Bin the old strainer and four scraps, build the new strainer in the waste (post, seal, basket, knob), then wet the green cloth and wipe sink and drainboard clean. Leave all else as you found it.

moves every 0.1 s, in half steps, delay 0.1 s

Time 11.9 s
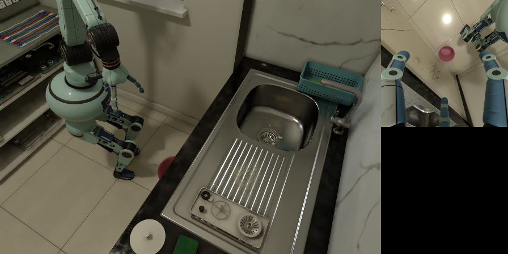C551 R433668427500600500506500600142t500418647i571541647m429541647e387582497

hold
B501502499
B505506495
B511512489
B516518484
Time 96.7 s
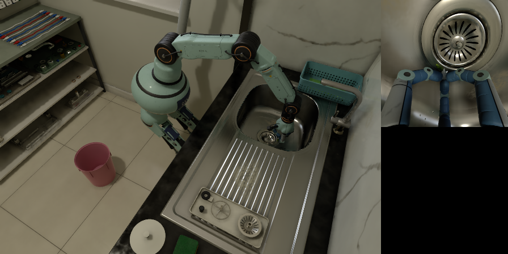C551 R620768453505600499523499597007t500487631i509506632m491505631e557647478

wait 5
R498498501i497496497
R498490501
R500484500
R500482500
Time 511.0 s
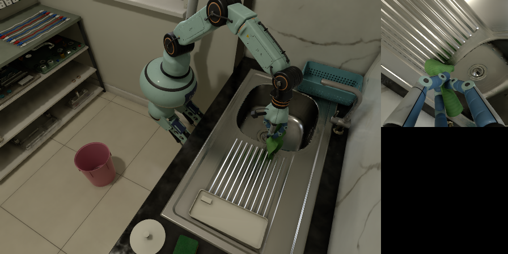C551 R578696402497599486530514594012t500504644i487513638m482494639e530608478

R500500500501500502500t500513491i500479494m514508497
Rt500515489i497478491m517506495
Rt500517487i495477489m519505494
Rt500518486i494476488m520504493
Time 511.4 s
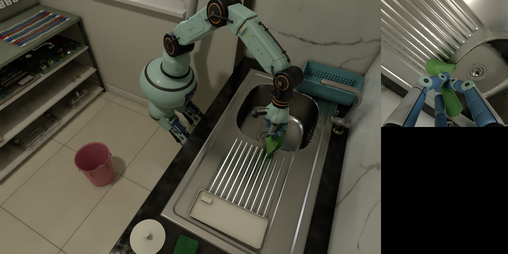C551 R579696402496599486530514594012t500505644i486513638m482494639e531608478

hold
R501498502
R505492509501500502500t500517487
R513484518503500505500
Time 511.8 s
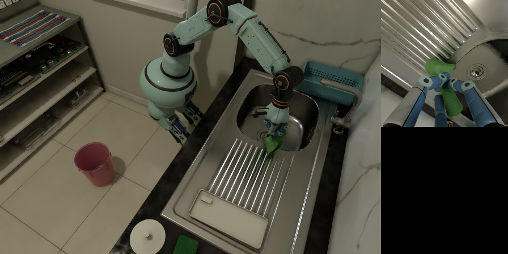C551 R579695403496599486530514594012t500505644i486513638m483494639e531608478

R521476527502502508500
R528470534504502510500
R532472541505502511500
R533480543506502510500
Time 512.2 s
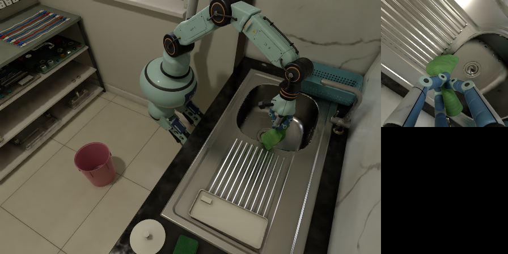C551 R584690409490599489530514594012t500505644i486512638m483494639e533608480

R537486545507502507500
R537490545506502506500
R529494536505502504500
R520496525505502504500
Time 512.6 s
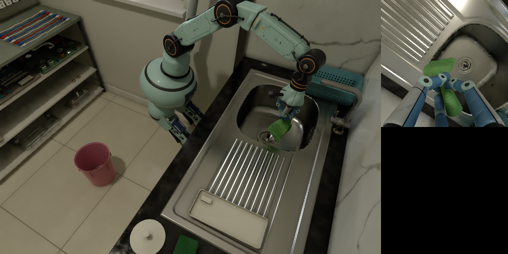C551 R591687419484599493531512594012t500505644i486512638m483494639e538610482

R510498513
hold
hold
hold
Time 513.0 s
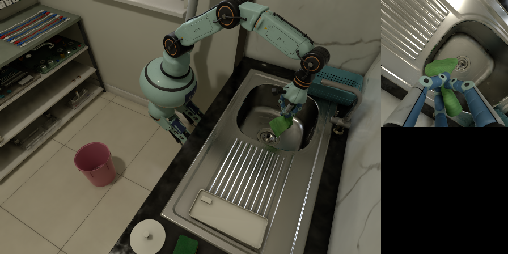C551 R593687422483598495531511594012t500505644i486512638m483494639e540612483

hold
hold
hold
hold
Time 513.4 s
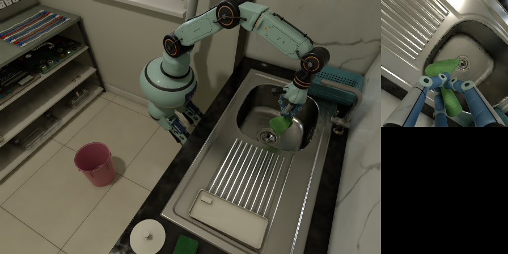C551 R593687422483598495531511594012t500505644i486512638m483494639e540612483

hold
hold
hold
hold
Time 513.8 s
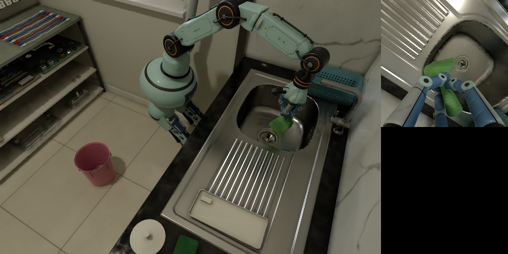C551 R593687422483598495531511594012t500505644i486512638m483494639e540612483

hold
hold
hold
hold
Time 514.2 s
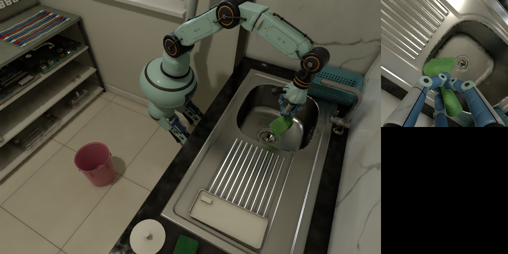C551 R593687422483598495531511594012t500505644i486512638m483494639e540612483

hold
hold
hold
hold
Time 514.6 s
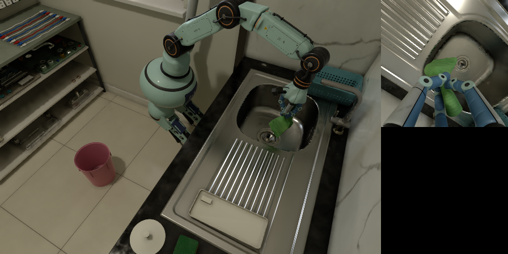C551 R593687422483598495531511594012t500505644i486512638m483494639e540612483

hold
hold
hold
hold
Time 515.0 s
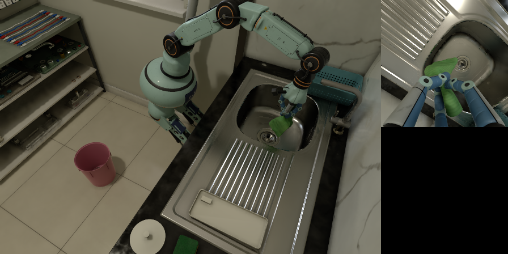C551 R593687422483598495531511594012t500505644i486512638m483494639e540612483

hold
hold
hold
hold
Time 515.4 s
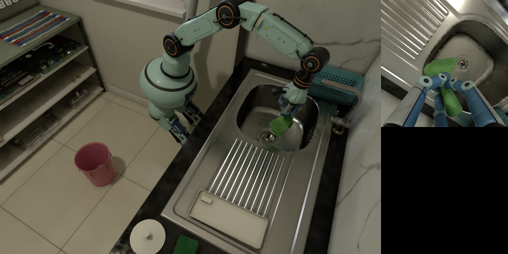C551 R593687422483598495531511594012t500505644i486512638m483494639e540612483

hold
hold
hold
hold
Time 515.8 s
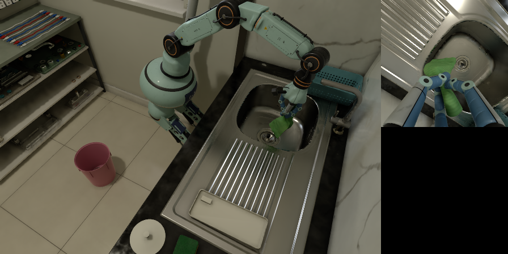C551 R593687422483598495531511594012t500505644i486512638m483494639e540612483

hold
hold
hold
hold
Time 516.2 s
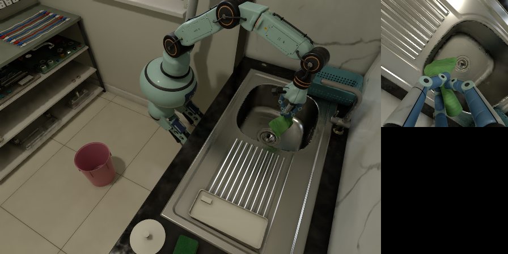C551 R593687422483598495531511594012t500505644i486512638m483494639e540612483

hold
R505488520499506494500
R511476545498514489500
R515466566495520484500
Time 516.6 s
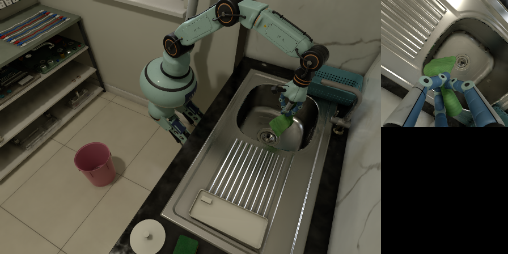C551 R594685425486599494535510593012t500505644i486512638m483494639e539610484

R519462577493522481500
R523458584495524480500
R525460583496526479500
R529460581496526479500
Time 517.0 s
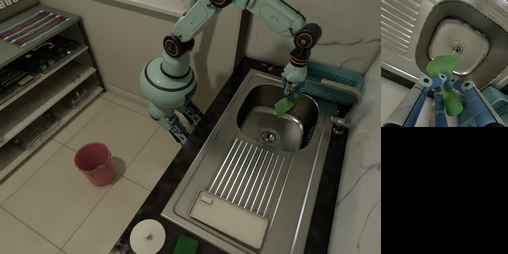C551 R599677442499600491552508585012t500505644i486513638m483494639e532598496

R531460582497524480500
R531466582503524482500
R534470582507526481500
R537472580508526483500
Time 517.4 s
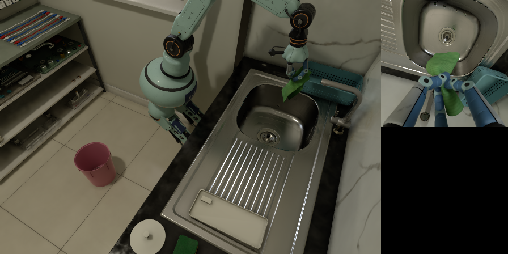C551 R606669460512599489568500574012t500505644i486513638m483494639e524590506

R542474580508526483500
R549474576507526481500
R555478570507524481500
R560482564507518484500
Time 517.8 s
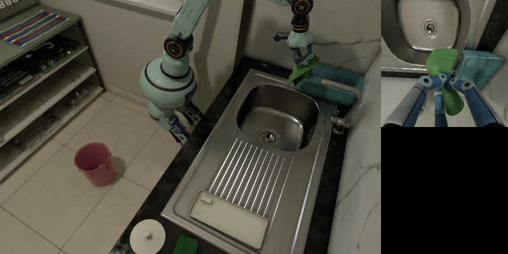C551 R616663478523597491580487558012t500505644i486513638m483494639e522587512

R564484559505512490500
R572486552504510491500
R575488546504510491500
R579490541504508491500
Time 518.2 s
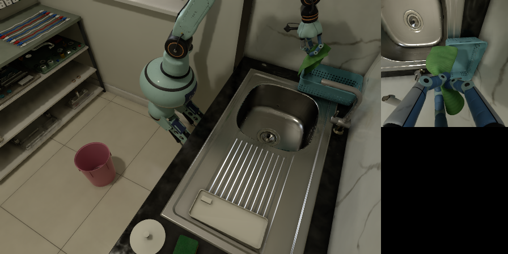C551 R632660490530595491584478549012t500505644i486513638m483494639e527590514

R581492537504508491500
R582498527504508488500
R582504515503506489500
R575506501503504489500
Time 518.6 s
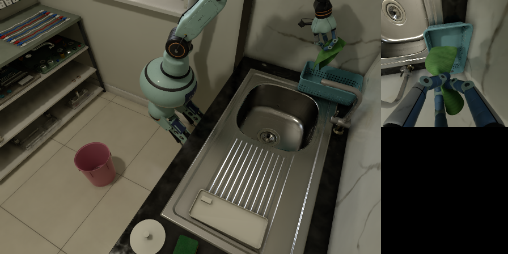C551 R650659497535593492586472543012t500505644i486513638m483494639e540598515

R569510490502500487500
R561516484500500488500
R558524481501500490500
R549534484
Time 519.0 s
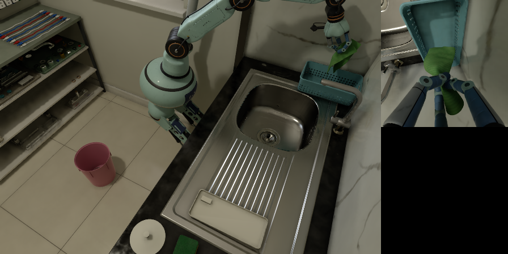C551 R665662495541591492584465542012t500505644i486513638m483494639e552608514

R537542487
R527546490500500500500
R517546494
R511538495500500500500
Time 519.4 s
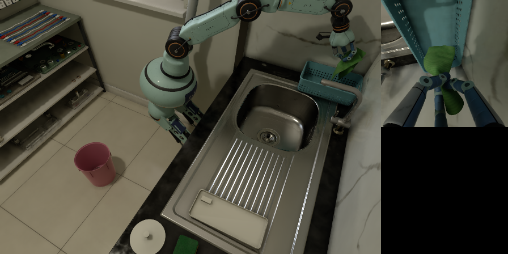C551 R673671493542590493583465542012t500505644i486513638m483494639e560619512

R507524496501500502500
R502512499
hold
R500500500499500498500
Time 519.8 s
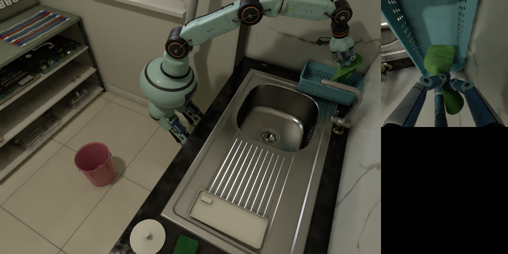C551 R674676492541591493584465542012t500505644i486513638m483494639e562623512

hold
R500498500
hold
hold
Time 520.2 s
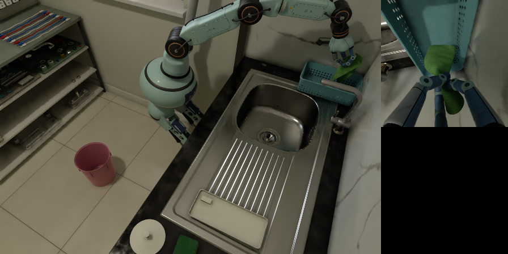C551 R674676492542591493583465542012t500505644i486513638m483494639e562622512

hold
hold
hold
hold
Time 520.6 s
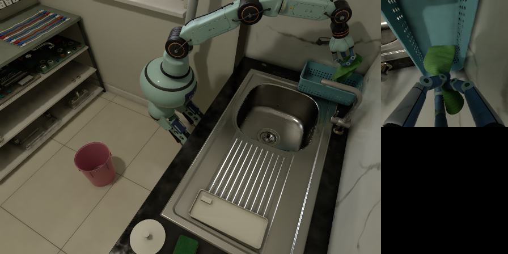C551 R674676492542591493583465542012t500505644i486513638m483494639e562622512

hold
hold
hold
hold
